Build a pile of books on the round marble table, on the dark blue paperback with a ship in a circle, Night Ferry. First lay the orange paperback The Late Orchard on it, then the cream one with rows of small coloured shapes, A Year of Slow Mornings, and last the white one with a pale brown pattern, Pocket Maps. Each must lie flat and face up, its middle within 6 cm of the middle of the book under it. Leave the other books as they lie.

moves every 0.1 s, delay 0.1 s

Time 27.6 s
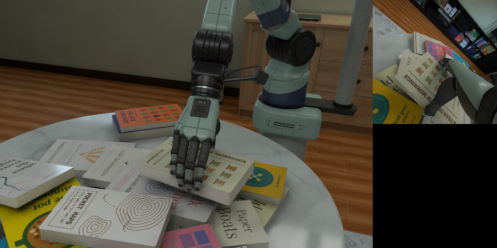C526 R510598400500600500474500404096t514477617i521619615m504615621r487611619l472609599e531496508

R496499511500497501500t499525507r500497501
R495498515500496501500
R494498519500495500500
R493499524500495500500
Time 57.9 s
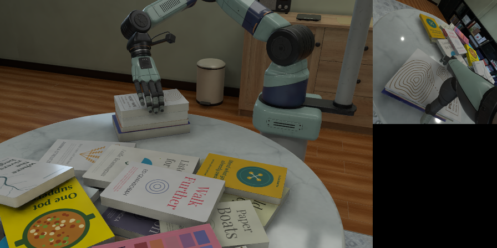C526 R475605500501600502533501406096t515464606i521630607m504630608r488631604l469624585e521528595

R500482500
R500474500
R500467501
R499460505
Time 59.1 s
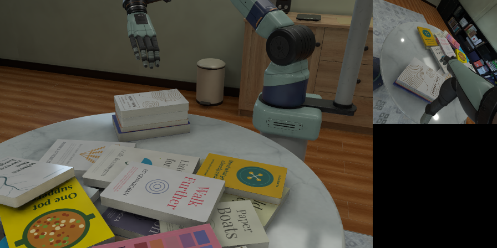C526 R472574512500600501533501406096t515464606i521630607m504630608r488631604l469624585e532518598

R494480519
R496486514
R497490509
R498495505
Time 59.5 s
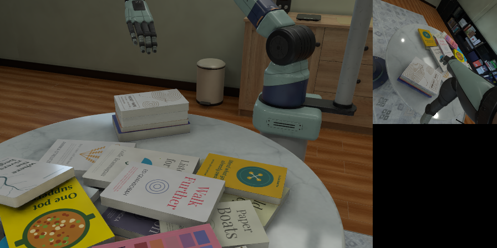C526 R470567519500600501533501406096t515464606i521630607m504630608r488631604l469624585e534516599

hold
hold
hold
hold
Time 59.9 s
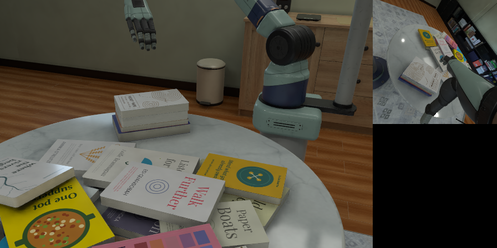C526 R469566520500600501533501406096t515464606i521630607m504630608r488631604l469624585e535516599

hold
hold
hold
hold
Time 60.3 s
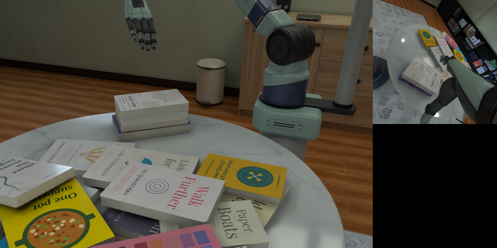C526 R469566520500600502533501406096t515464606i521630607m504630608r488631604l469624585e535516599

hold
hold
hold
hold
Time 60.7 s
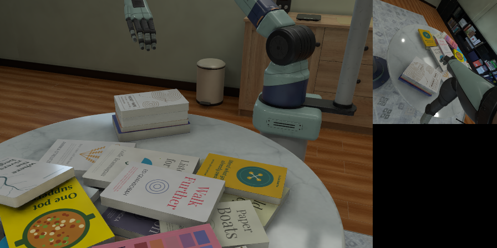C526 R469566520500600502533501406096t515464606i521630607m504630608r488631604l469624585e535516599

done
